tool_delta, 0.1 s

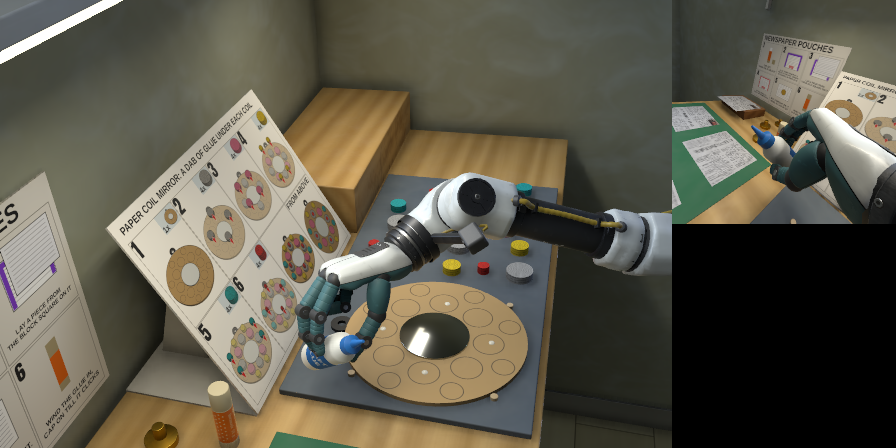R -41 574 649, -35 80 -49, -87 -47 -15, 29, tips 15 24 124, 24 68 125, 7 70 125, -10 43 56, -22 42 51. Base. Camera 684, -4 53 85, 100 7 0

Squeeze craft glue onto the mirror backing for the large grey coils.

R498503505501513517485t501520494i498488497m499491497r500500500l500500500 B500500500
